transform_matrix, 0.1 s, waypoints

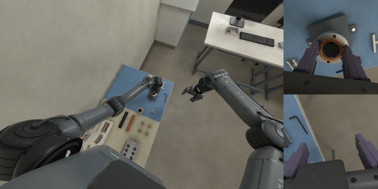R 587 -195 233, 0 0 -100, 0 -100 0, 94. L 539 73 94, 0 0 -100, 91 -41 0, 47. Base. Camera 207 25 933, 29 16 -94, 47 -88 0
right matrix: 1.000 0.000 -0.001 0.587 0.000 -1.000 0.000 -0.195 -0.001 0.000 -1.000 0.233; gripper: 0.094
left matrix: 0.407 0.913 0.003 0.539 0.913 -0.407 0.001 0.073 0.002 0.002 -1.000 0.094; gripper: 0.047
base: 0.000 0.000 0.000

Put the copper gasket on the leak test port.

left matrix: 0.401 0.916 0.005 0.541 0.916 -0.401 0.003 0.070 0.005 0.003 -1.000 0.096; gripper: 0.042
